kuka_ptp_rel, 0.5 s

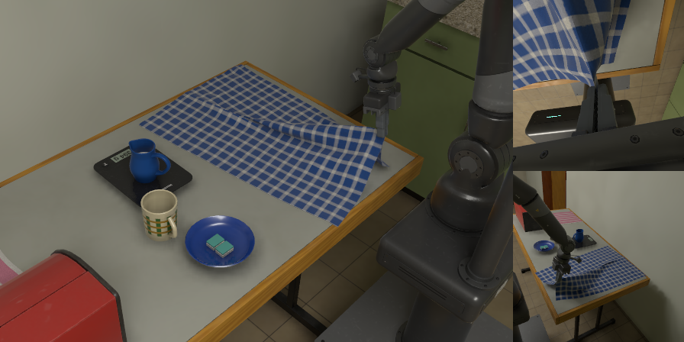R joints 1 4 -6 143 -1 46 -12, 321 -38 125, -22 0 -98, 10 -99 -3, 2. Camera -289 1134 1077, 50 -57 -66, -72 -69 5

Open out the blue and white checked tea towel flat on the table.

PTP_REL {A1 -3.53, A2 8.15, A3 2.56, A4 1.87, A5 2.18, A6 -6.95, A7 6.42}
GRIP(0.0)
